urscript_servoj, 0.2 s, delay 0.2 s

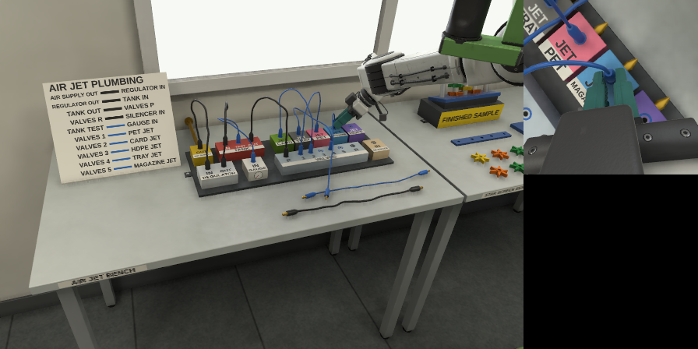R joints 30 62 83 46 -26 -82 -101, 780 -460 70, 60 18 -78, 28 -96 -1, 13. Torso joints 544. Base. Camera 419 825 755, 37 -73 -57, -88 -47 2
servoj([0.5274, 1.0895, 1.4411, 0.8070, -0.4518, -1.4366, -1.7688])
rq_move(221)
set_torso([0.544])
set_base([0.000, 0.000, 0.0000])

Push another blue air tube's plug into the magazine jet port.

servoj([0.5306, 1.0846, 1.4384, 0.8004, -0.4454, -1.4313, -1.7703])
rq_move(255)
set_base([0.000, 0.000, 0.0002])
